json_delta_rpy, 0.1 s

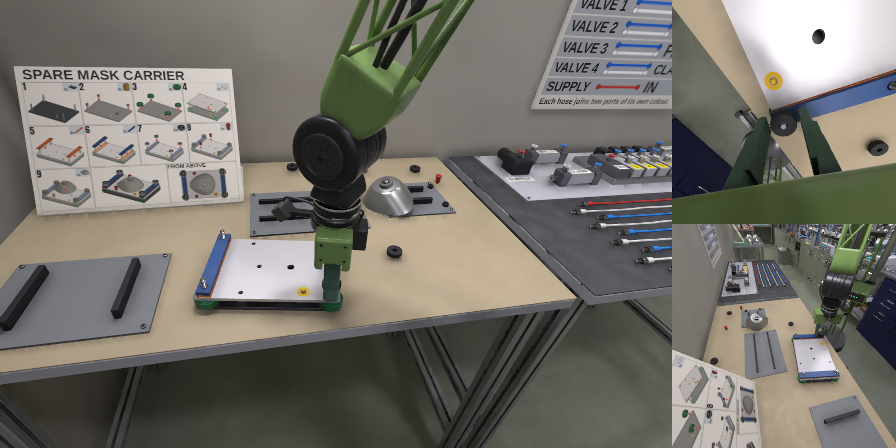R 734 128 44, 0 0 -100, 59 -81 0, 37. Base. Camera 500 435 446, 49 -65 -58, -77 -64 6

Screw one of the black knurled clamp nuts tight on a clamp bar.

{"arm": {"rotation": {"roll": 0.0, "pitch": 0.0, "yaw": 8.2}}}
